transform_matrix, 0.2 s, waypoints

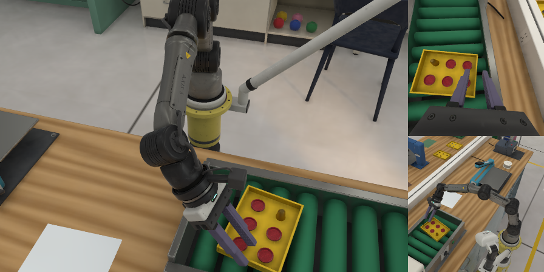R 537 231 123, 10 59 -80, 99 -17 0, 30. Camera 857 253 698, -69 -20 -69, -28 96 -1
matrix: 0.138 0.985 0.104 0.537 0.787 -0.172 0.593 0.231 0.602 0.000 -0.799 0.123; gripper: 0.030

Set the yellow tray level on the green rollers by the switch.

matrix: 0.137 0.985 0.104 0.534 0.788 -0.172 0.592 0.211 0.601 0.001 -0.799 0.166; gripper: 0.070
